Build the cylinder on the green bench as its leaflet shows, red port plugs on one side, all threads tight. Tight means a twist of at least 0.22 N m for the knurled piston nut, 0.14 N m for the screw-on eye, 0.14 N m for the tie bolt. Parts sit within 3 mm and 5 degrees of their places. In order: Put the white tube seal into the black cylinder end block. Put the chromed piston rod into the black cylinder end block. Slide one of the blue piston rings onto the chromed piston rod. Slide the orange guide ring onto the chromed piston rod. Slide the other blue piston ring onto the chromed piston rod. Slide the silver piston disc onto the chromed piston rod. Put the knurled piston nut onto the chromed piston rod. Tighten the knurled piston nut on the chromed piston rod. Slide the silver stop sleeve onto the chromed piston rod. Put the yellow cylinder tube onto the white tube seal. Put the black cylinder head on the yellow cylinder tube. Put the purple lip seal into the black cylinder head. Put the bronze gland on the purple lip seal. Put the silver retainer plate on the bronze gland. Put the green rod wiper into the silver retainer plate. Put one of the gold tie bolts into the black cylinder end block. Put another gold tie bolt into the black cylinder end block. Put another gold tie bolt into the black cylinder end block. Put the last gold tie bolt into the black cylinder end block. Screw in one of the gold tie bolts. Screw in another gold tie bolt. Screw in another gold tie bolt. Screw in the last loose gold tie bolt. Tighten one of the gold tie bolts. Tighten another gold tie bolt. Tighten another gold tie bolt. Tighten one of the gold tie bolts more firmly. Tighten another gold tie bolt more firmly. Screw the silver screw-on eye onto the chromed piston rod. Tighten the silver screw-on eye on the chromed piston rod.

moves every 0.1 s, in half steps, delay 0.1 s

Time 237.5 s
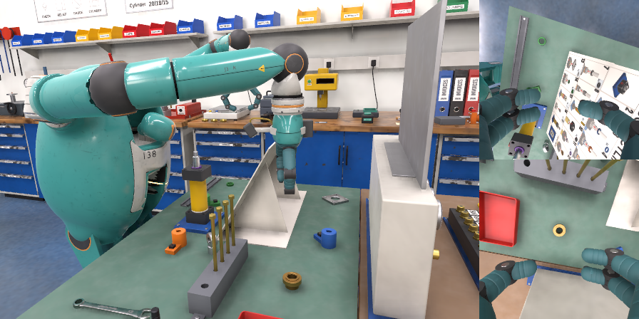C515 R519562405500600500508500600048t500467629i512532630m488532631e445509397 L498539546501600500599499489040t500529630i512472631m488472631e475485618

R502590501
R501590498e499540497
R499590496e500538500
R499586496e499540504
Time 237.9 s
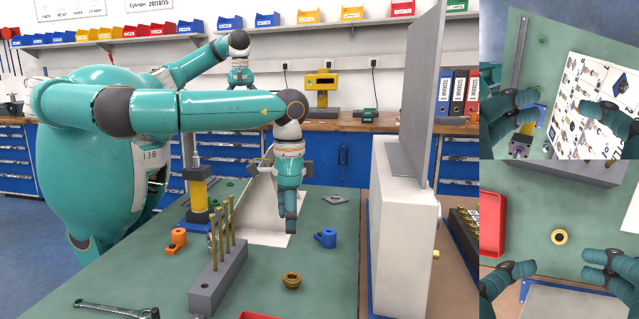C515 R519582405500600500508500600048t500467629i512532630m488532631e445519396 L498539546501600500599499489040t500529630i512472631m488472631e475485618

R499576497
R500560500
R500544500
R502522501
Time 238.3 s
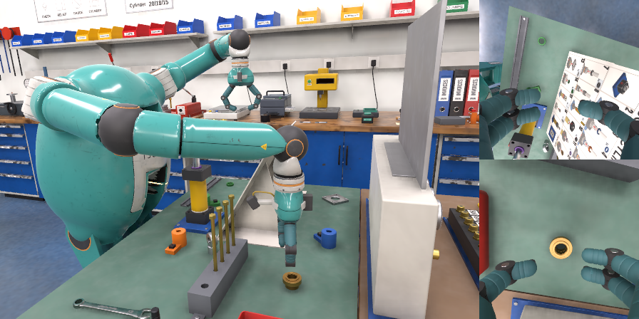C515 R519598404500600500508500600048t500467629i512532630m488532631e446527398 L498539546501600500599499489040t500529630i512472631m488472631e475485618

hold
R500500500
hold
R500504500
R506520500
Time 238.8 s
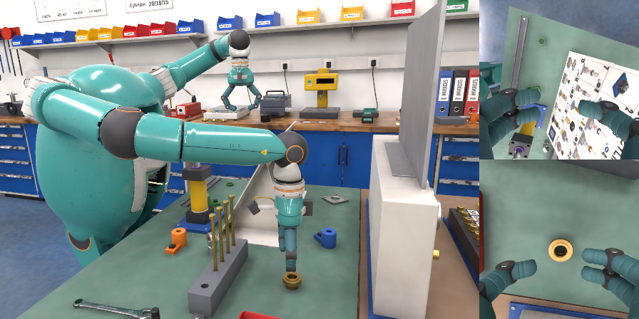C515 R519599404500600500508500600048t500467629i512532630m488532631e446529398 L498539546501600500599499489040t500529630i512472631m488472631e475485618

R510536501
R509538503
R508532501
R504530501
